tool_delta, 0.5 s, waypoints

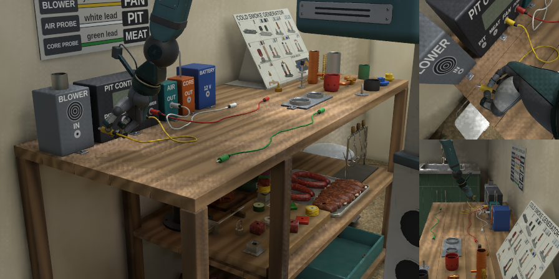R -239 338 1106, -69 62 -38, 18 65 74, 2, tips 19 34 106, 20 57 108, 7 45 62. Base. Camera 1192, -1 30 95, 100 2 0

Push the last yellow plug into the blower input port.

R529512534495510534498t501516490i502484490m500500499 B500500500
